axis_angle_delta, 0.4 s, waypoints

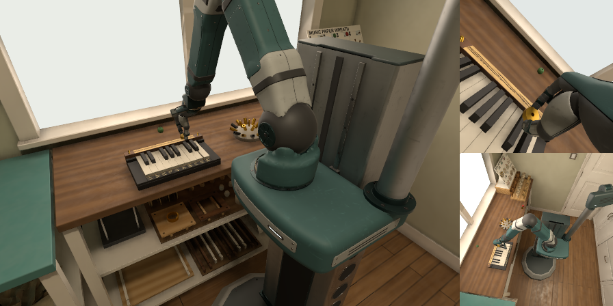R 105 -493 95, 0 0 -100, 6 -100 0, 11, tips 15 29 124, 15 65 125, 6 45 63. Base. Camera 399 358 574, -42 -73 -54, -87 50 0

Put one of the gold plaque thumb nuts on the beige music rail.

position: 15.0 -2.9 0.0; rotation: -0.02 -0.03 1.00 15.0; gripper: 0.0; thumb: 0.1 0.9 -0.2; index: 0.1 -0.9 -0.2; middle: 0.0 0.0 0.0
base: 0.0 0.0 0.0
